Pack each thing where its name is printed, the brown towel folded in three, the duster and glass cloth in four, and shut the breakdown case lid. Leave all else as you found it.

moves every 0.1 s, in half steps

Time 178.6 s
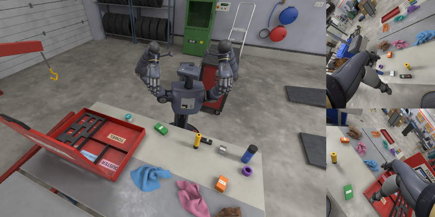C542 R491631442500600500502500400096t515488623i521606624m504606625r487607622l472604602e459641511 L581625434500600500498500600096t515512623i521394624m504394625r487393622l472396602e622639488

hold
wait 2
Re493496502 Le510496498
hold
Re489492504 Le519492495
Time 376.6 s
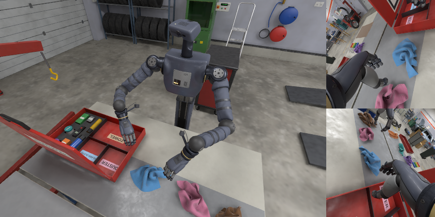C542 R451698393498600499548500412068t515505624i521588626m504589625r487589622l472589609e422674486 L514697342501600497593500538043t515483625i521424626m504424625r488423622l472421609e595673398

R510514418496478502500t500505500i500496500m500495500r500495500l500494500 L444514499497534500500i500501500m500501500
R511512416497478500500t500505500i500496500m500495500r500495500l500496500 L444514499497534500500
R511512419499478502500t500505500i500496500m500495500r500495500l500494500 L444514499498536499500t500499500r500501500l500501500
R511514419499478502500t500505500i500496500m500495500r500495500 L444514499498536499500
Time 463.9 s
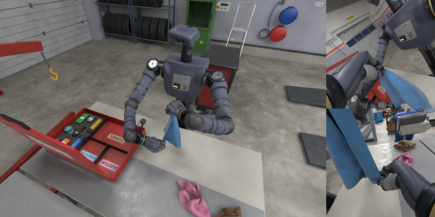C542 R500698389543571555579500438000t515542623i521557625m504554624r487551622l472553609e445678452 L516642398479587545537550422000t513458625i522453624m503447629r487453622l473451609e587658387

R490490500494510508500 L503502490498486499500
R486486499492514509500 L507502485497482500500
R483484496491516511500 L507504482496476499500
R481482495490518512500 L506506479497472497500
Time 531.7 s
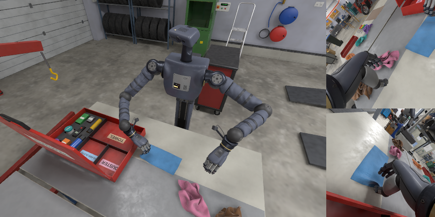C542 R469731399511599491588486455040t515520624i521575626m504575626r487575622l472577610e426688488 L567700353499600500579501561049t515485625i521421626m504421626r487420622l472418610e651656415

hold
hold
R510498498
R522498492502500501500t500497500i500502500m500502500r500502500l500502500
R539496483503500503500
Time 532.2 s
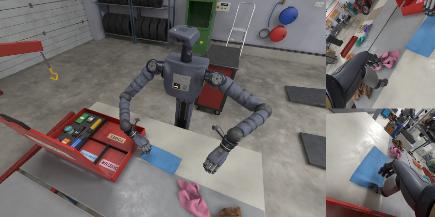C542 R471731398511599491588486455040t515519624i521575626m504575626r487575622l472577610e427688487 L567700353499600500579501561049t515485625i521421626m504421626r487420622l472418610e651656415

R556496476505500504500t500497500i500503500m500503500r500503500l500503500
R569492468503500505500t501497500i500503500m500503500r500503500l500503500
R580492464503502505500t501497500i500503500m500503500r500504500l500503500
R583494464503502505500t500496500i500503500m500503500r500504500l500504499
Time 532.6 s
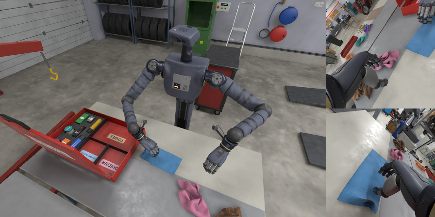C542 R486730391507600495588491454049t515515624i521579626m504579626r487579622l472581610e434689476 L568700353500600500579501561049t515485625i521421626m504421626r487420622l472418610e651655415

R579498466503500505500t500497500i500503500m500503500
R574502469503500505500l500502500
R569508471503502505500
R564514472503502505500
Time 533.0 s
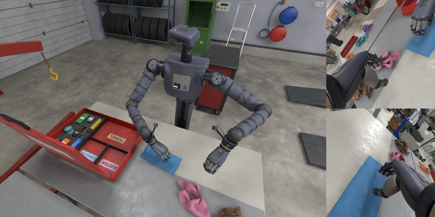C542 R502730384503600498588496453054t515512624i521581626m504582626r487582622l472584609e444690465 L568700353500600500579501561049t515485625i521421626m504421626r487420622l472418610e651655415

R561516472502500504500
R560518474502500504500
R559518475502502504500
R554516477502502504500
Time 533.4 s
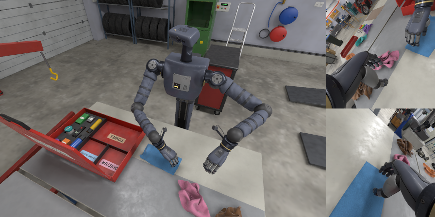C542 R514734379500600500588500453054t515512624i521582626m504582626r487582622l472584609e455690456 L568700353499600500579501561049t515485625i521421626m504421626r487420622l472418610e651656415

R546514481502500504500
R531510487
R519506492
hold
